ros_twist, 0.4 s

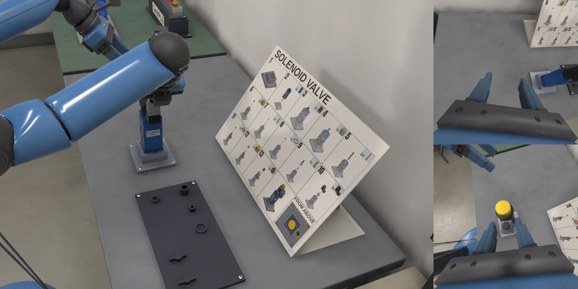R 526 60 210, 7 62 -78, 99 -12 0, 40. L 536 301 176, 61 -21 -76, -33 -95 0, 58. Base. Camera 284 -674 709, 38 68 -63, 90 -44 7

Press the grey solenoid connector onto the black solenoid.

right_twist: {linear: {x: -0.096, y: -0.103, z: 0.034}, angular: {x: 0.00, y: 0.00, z: -0.33}}
right_gripper: {position: 0.040}
left_twist: {linear: {x: 0.000, y: 0.000, z: 0.000}, angular: {x: 0.00, y: 0.00, z: 0.00}}
left_gripper: {position: 0.058}
cmd_vel: {linear: {x: 0.000, y: 0.000}, angular: {z: 0.000}}
